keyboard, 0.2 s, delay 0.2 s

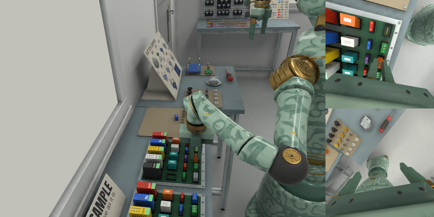R 440 317 1145, 0 100 0, 71 0 71, 110. L 86 589 617, 0 100 0, 99 0 -17, 13. Base. Camera 621, -3 53 85, 100 6 0

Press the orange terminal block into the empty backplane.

L> a1 f1 q2 x13
